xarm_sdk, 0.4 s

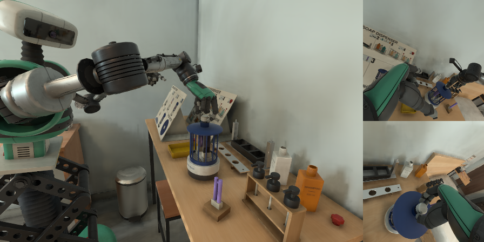R 583 -259 240, -1 0 -100, 45 -89 -1, 27, tips 15 26 124, 24 68 125, 6 67 126, -10 40 66, -21 39 59. L 487 51 352, 5 -93 -37, -100 -5 -2, 72, tips 15 12 123, 15 -106 124, 6 -44 74, -10 -40 67, -21 -39 60. Camera 211 -812 442, 42 85 -31, 90 -44 0
right.set_servo_cartesian([582.8, -258.8, 239.7, -179.6, 0.2, 27.0])
right.set_gripper_position(238)
right.move_thumb(15.5, 25.8, 124.3)
right.move_index(24.0, 68.2, 125.1)
right.move_middle(6.4, 67.1, 125.8)
right.move_ring(-9.6, 40.4, 65.8)
right.move_little(-21.4, 39.2, 59.3)
left.set_servo_cartesian([486.9, 50.5, 351.6, -177.5, -68.6, -89.7])
left.set_gripper_position(636)
left.move_thumb(15.1, 12.3, 123.0)
left.move_index(15.4, -105.5, 123.8)
left.move_middle(5.8, -43.6, 74.2)
left.move_ring(-10.2, -39.7, 66.9)
left.move_little(-21.0, -38.9, 60.1)

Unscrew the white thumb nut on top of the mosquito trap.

right.set_servo_cartesian([583.5, -258.8, 238.1, -179.6, -0.1, 65.5])
right.set_gripper_position(87)
right.move_thumb(15.7, 34.5, 122.5)
right.move_index(23.0, 64.4, 124.2)
right.move_middle(6.3, 61.0, 123.9)
right.move_ring(-9.6, 40.4, 62.8)
right.move_little(-21.4, 39.2, 56.3)
left.set_servo_cartesian([486.9, 50.6, 351.6, -177.5, -68.6, -89.7])
left.set_gripper_position(635)
left.move_thumb(15.0, 12.0, 123.1)
left.move_index(15.4, -105.6, 124.0)
left.move_middle(5.8, -43.4, 74.6)
left.move_ring(-10.2, -39.6, 66.6)
left.move_little(-21.3, -38.8, 60.6)
